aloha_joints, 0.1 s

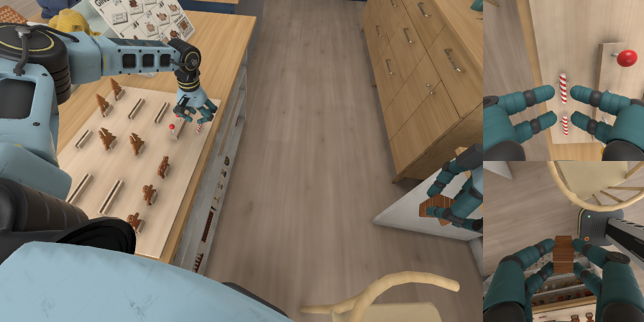R joints 99 58 -84 120 -78 99 64, 397 -196 244, 0 1 -100, -100 0 0, 20, tips 19 -18 131, 19 18 131, -19 18 130, -19 -19 131. L joints 98 56 -122 74 -78 67 116, 526 402 51, 0 0 -100, -19 98 0, 14, tips 19 14 108, 19 -16 109, -19 -15 108, -19 16 109. Torso joints 731. Base. Head 27 55. Camera 118 33 580, 51 26 -82, 45 -89 0
[1.703, 0.969, -2.128, 1.298, -1.366, 1.164, 2.028, 0.13, 0.019, 0.014, 0.108, 0.019, -0.016, 0.109, -0.019, -0.015, 0.108, -0.019, 0.016, 0.109, 1.734, 1.011, -1.466, 2.100, -1.368, 1.730, 1.113, 0.18, 0.019, -0.018, 0.131, 0.019, 0.018, 0.131, -0.019, 0.018, 0.130, -0.019, -0.019, 0.131, 0.731, 0.000, 0.000, 0.000, 0.467, 0.961]

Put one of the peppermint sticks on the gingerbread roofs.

[1.697, 0.962, -2.128, 1.291, -1.367, 1.156, 2.041, 0.13, 0.019, 0.015, 0.109, 0.019, -0.015, 0.109, -0.019, -0.016, 0.109, -0.019, 0.015, 0.109, 1.734, 1.010, -1.466, 2.099, -1.368, 1.731, 1.113, 0.05, 0.019, -0.007, 0.127, 0.019, -0.001, 0.123, -0.019, 0.000, 0.122, -0.019, 0.000, 0.124, 0.731, 0.000, 0.000, 0.000, 0.465, 0.961]
